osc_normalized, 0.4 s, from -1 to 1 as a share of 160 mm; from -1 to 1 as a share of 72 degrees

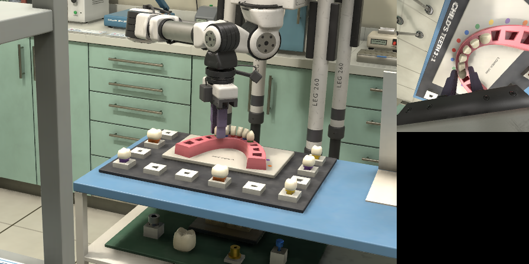R 690 96 60, -1 0 -100, 68 74 0, 27. Camera 2031 738 554, -84 -44 -32, -47 88 3

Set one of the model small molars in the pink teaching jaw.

[0.000, 0.000, 0.081, 0.000, 0.000, 0.000, 0.52]
